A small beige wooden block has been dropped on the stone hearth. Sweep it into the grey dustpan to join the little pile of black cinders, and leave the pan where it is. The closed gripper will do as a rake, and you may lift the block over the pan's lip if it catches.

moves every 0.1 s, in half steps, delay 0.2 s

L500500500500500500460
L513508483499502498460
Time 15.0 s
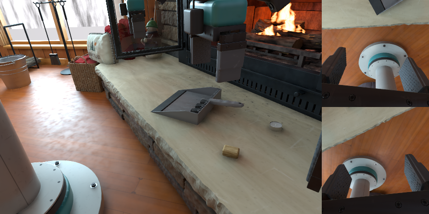C529 R518535342500600500524500403094 L474533444500600500525500403094

L535522454499506496460
L551532432498510494460
L558534426499510492460
L559536423499510490460
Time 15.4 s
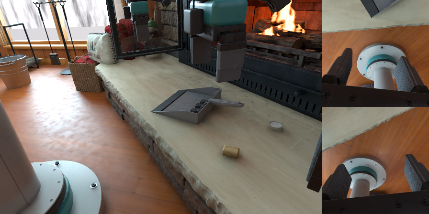C529 R518535342500600500524500403094 L481537435503600499521499402066

L559536423497512491460
L559538425497512492460
L559538425499510492461
L559540425499510492500
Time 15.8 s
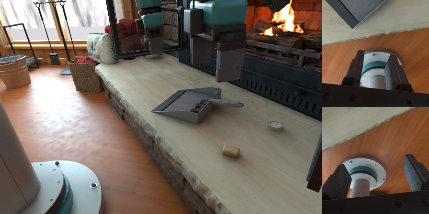C529 R518535342500600500524500403094 L492544421508600498514497401034

L559542425499512492500
L558542428499512490500
L558544428499510490500
L557546430499510492500
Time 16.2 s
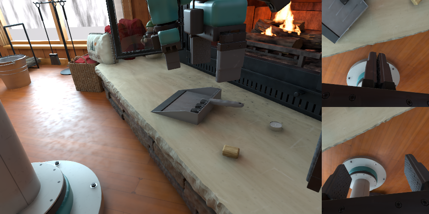C529 R518535342500600500524500403094 L505553404514599497505496400000

L556548429499512492500
L557552430499512490500
L555554431499510490500
L553558436499510490500
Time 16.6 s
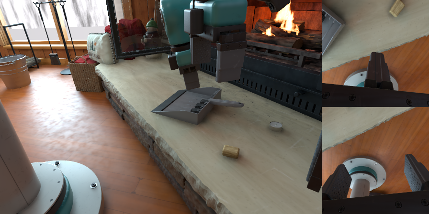C529 R518535342500600500524500403094 L517564388520598495497496400000

L553562436499510490500
L551568439501510491500
L547570444501512491500
L542574450499512490500
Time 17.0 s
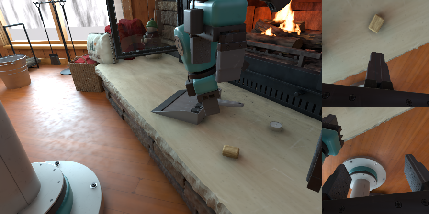C529 R518535342500600500524500403094 L529577373526596493489496401000

L536578456499510490500
L529576467501508491500
L522568478501508491500
L515548487
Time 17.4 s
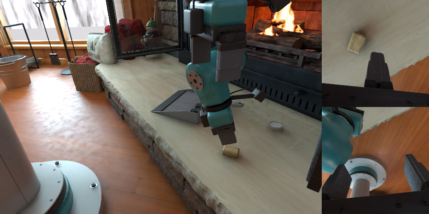C529 R518535342500600500524500403094 L537594362531595491481497402000

L507522496
hold
hold
hold
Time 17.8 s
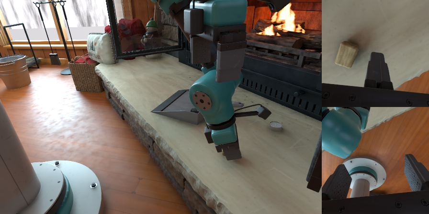C529 R518535342500600500524500403094 L540602360533594491478498402000

hold
L501520508503502501500
L499536517504502505500
L501532527
L509516535501498502500
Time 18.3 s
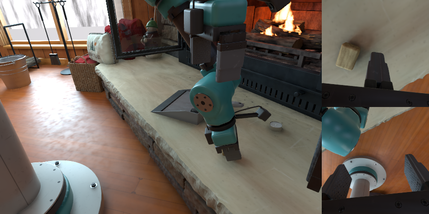C529 R518535342500600500524500403094 L540605361532594492477499403000

L511506534498486501500
L511502526494472502500
L511500526492464503500
L508500525493462504500
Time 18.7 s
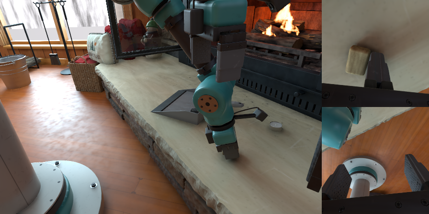C529 R518535342500600500524500403094 L542608368531595493484498401000

L506500525495464504500
L504500526495464504500
L503500527497462503500
L501502527499462503500
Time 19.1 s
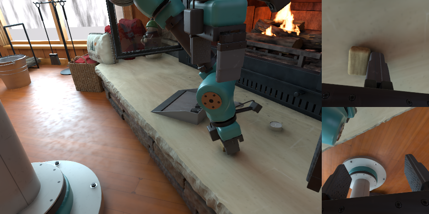C529 R518535342500600500524500403094 L543608374530595497513493401000

L501502527499464503500
L498500526496464506500
L496500525494464506500
L494502525494464506500
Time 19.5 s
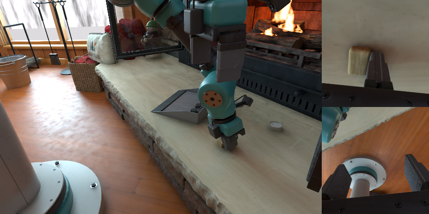C529 R518535342500600500524500403094 L544608379527596503540492409000

L491502524494466508500
L489500525495466510500
L489502523495464510500
L485502524497464509500
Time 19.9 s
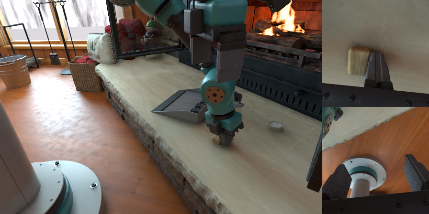C529 R518535342500600500524500403094 L542608385520598505564491423000

L477502527498470513500
L468502530499476515500
L452502533499484515500
L439502539497490516500
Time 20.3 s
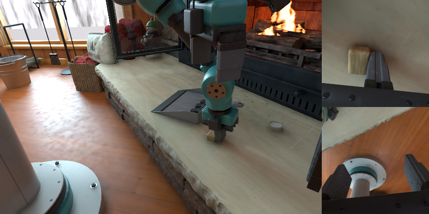C529 R518535342500600500524500403094 L537609391509599507582497443000

L437500540496494512500
L435500540497496509500
L437500538499500504500
L437500538
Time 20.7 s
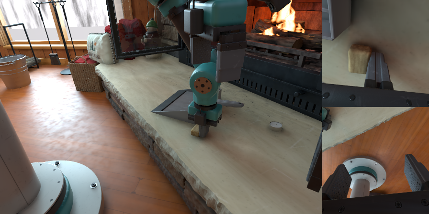C529 R518535342500600500524500403094 L525609399500600505585503448000

L439500537500504500500
L437500538501506502500
L437500538501508502500
L441498537501508502500
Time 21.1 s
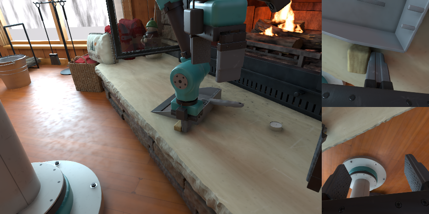C529 R518535342500600500524500403094 L511609408499600505584503446000

L446500535499508503500
L453500530501510502500
L462500525500508500500
L471500520500506500500
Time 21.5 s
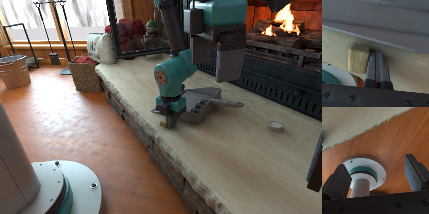C529 R518535342500600500524500403094 L498609416499600505581504441000

L483500512
hold
L500500500
hold
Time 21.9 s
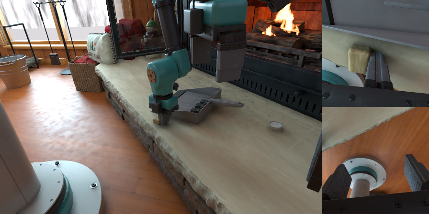C529 R518535342500600500524500403094 L493609419499600505578504438000

L498500501500502500500
L485502511498508501500
L470502523498514501500
L461504530498518501500
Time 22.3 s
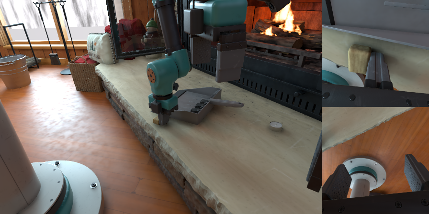C529 R518535342500600500524500403094 L493609419499600505578504437000

L458504531496518501500
L457502535498518501500
L458500539500518500500
L464500537500516500500
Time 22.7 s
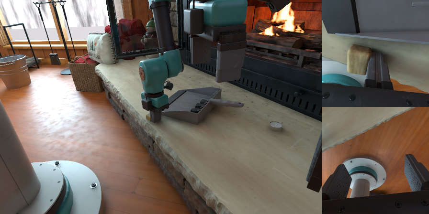C529 R518535342500600500524500403094 L484610426499600502569503427000

L467500534500518500500
L474500523501526502500
L478500518501532502500
L482500515501536502500
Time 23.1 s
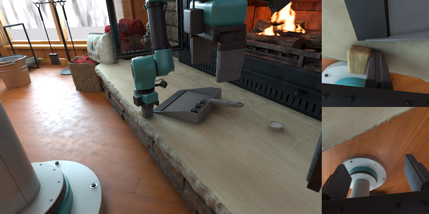C529 R518535342500600500524500403094 L476610434500600502557502418000

L484500516500538500500
L485500518500536500500
L485500520501536502500
L488500521502536499500
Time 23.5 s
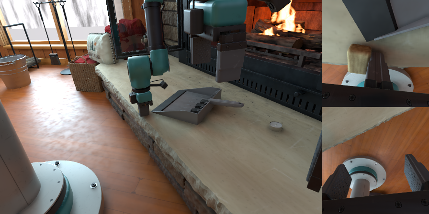C529 R518535342500600500524500403094 L472610437500600502532502405000

L490500520501536497500
L490500520501536497500
L491500522502536499500
L492500522502538499500
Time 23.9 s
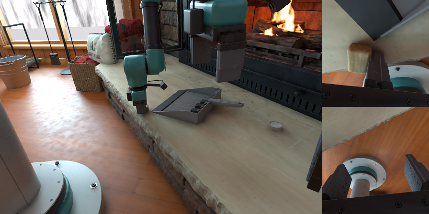C529 R518535342500600500524500403094 L470610442501600503505503400000

L494500521500536500500
L497500522501536502500
L497500524501536502500
L499500523503536501500
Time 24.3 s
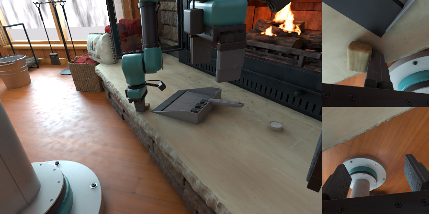C529 R518535342500600500524500403094 L468610447502600503474503404000

L502500525502536499500
L504500524501536497500
L506500523503536497500
L507498521503538497500
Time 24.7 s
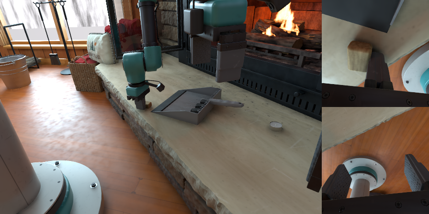C529 R518535342500600500524500403094 L468610452503600503451504413000

L508498523503536497500
L509500522503536497500
L511502520503536497500
L513500519503536497500
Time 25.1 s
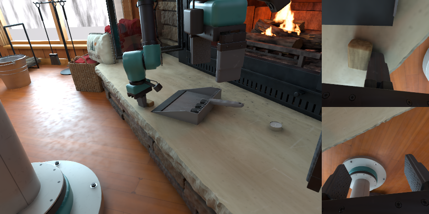C529 R518535342500600500524500403094 L470609457506600504429507430000

L513500519504536499500
L515500518506536498500
L515500518505536496500
L518498515505536496500
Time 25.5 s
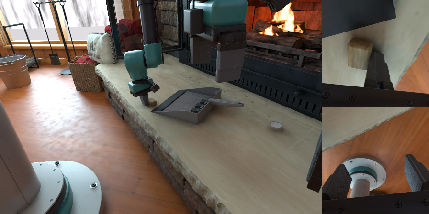C529 R518535342500600500524500403094 L473610461509599505412510453000

L520498515506536498500
L521500514506534498500
L519498513505526496500
L506486504501506497500
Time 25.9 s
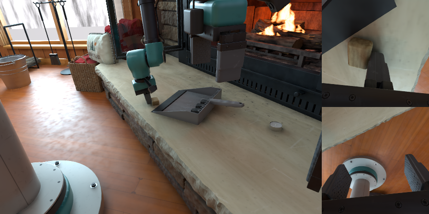C529 R518535342500600500524500403094 L477609465513599506403514479000

L494476500498486501500
L491478499496472501500
L493484498494466502500
L497486499494466502500
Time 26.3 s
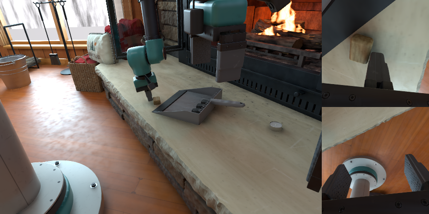C529 R518535342500600500524500403094 L477606466513599506403514479000

L500486500494464502500
L504490499494464502500
L506492500494466502500
L508496499494466502500
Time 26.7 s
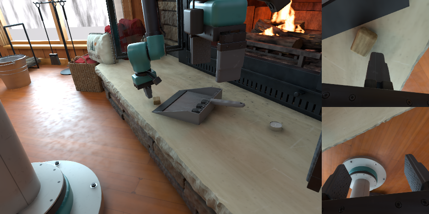C529 R518535342500600500524500403094 L477603465511599505412512454000

L511498501494466502500
L511500501496466501500
L511500501496464501500
L511502501494466502500
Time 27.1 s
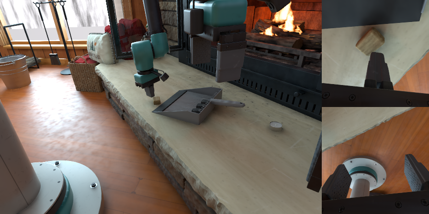C529 R518535342500600500524500403094 L479602465508600504427509432000

L509502501494466502540
L509502501496464501540
L508502499496466501540
L508504499496466501540
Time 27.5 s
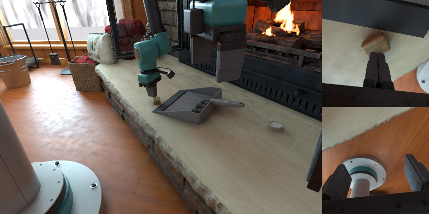C529 R518535342500600500524500403094 L481602465506600503448505415005

L506504500497464503540
L506502500497466503538
L509502501496466501500
L508504499496466501500
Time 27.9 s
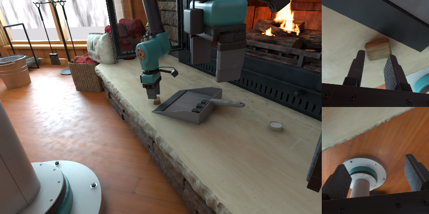C529 R518535342500600500524500403094 L483603465503600502473503404041

L506504500497466503500
L506502500499464503500
L506502500499468503500
L504502499499480503500
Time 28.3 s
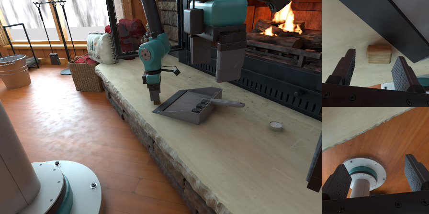C529 R518535342500600500524500403094 L485604466501600500499500400065

hold
hold
hold
L498510494500498500500
L494518489500494500500
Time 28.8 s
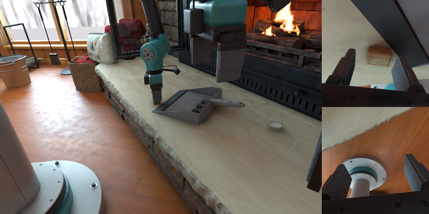C529 R518535342500600500524500403094 L485604465500600500512500401065

L495522491
L499518498
L500512500
hold
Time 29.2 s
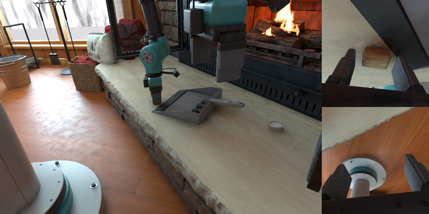C529 R518535342500600500524500403094 L485607464500600500514500401065

hold
L500500500500500500460
L500500500500500500460
L500500500500500500460
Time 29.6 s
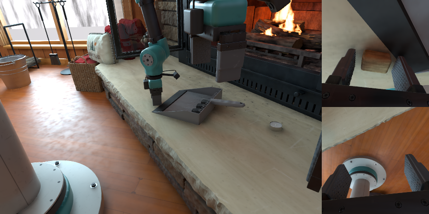C529 R518535342500600500524500403094 L484609464500600500514500401065

L500500500500500500460
L500500500500500500460
L500500500500500500490
L500498500500500500490
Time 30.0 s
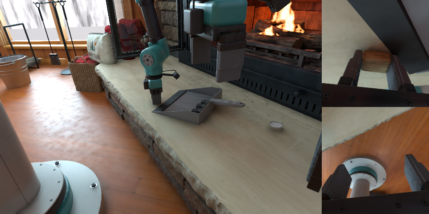C529 R518535342500600500524500403094 L484609464500600500514500401044

L500492500500500500490
L500482500
L500476500
L500474500
L500482500
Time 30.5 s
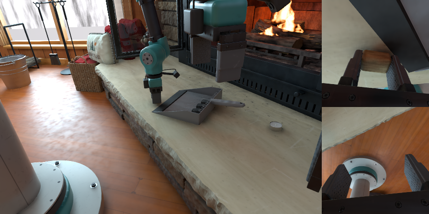C529 R518535342500600500524500403094 L485607464500600500514500401044

L500494500
hold
hold
L528498478
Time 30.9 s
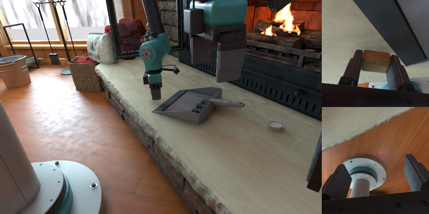C529 R518535342500600500524500403094 L485603464500600500514500401044

L559494455
L575494446499500498500
L578496444
L578500442
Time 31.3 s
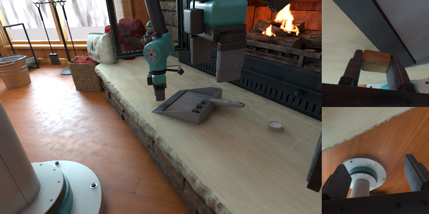C529 R518535342500600500524500403094 L491602459499600500514500401044

L574504444497498499500
L559510455
L544518468
L526524483
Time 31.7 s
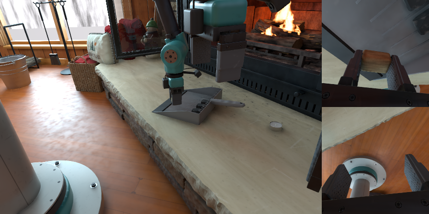C529 R518535342500600500524500403094 L507602447500600499515499401044

L510524492
L501514497
L500504500
hold
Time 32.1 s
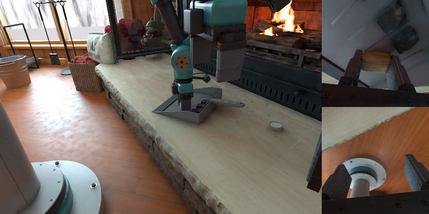C529 R518535342500600500524500403094 L514607442500600499515499401044

hold
L500500500500500500516
hold
hold
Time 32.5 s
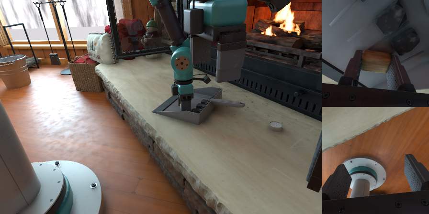C529 R518535342500600500524500403094 L514607442501600499515499401047

hold
L500496500
L500474500
L498448501
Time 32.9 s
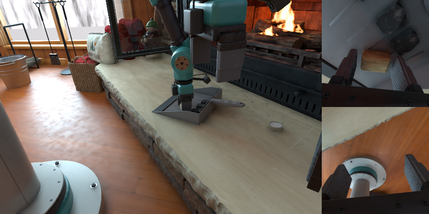C529 R518535342500600500524500403094 L514607442501600499515499401060

L494428500
L489418499
L481414500
L470414499501500502534
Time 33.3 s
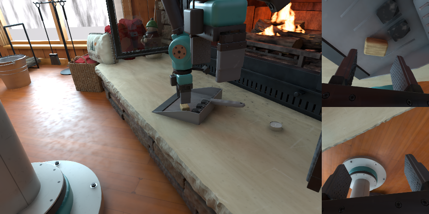C529 R518535342500600500524500403094 L513595442501600499515499401060

L459418497
L451424497
L442430498501500502500
L442440496
